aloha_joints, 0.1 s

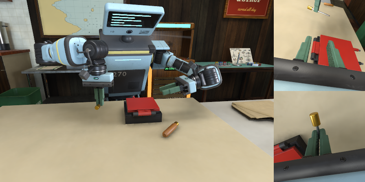R joints 130 34 -91 87 98 -95 71, 567 -190 128, 0 0 -100, -30 -95 0, 4. L joints 97 38 -59 80 -44 67 -68, 574 84 161, -11 -96 -27, -99 11 1, 35. Torso joints 367. Base. Camera 1166 -177 373, -92 22 -32, 23 97 0
[1.687, 0.657, -1.025, 1.401, -0.771, 1.165, -1.195, 0.31, 2.264, 0.602, -1.590, 1.520, 1.708, -1.654, 1.231, 0.04, 0.367, 0.000, 0.000, 0.000]

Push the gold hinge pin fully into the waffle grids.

[1.682, 0.654, -1.027, 1.399, -0.773, 1.162, -1.199, 0.31, 2.262, 0.572, -1.575, 1.503, 1.710, -1.669, 1.097, 0.00, 0.369, 0.000, 0.000, 0.000]
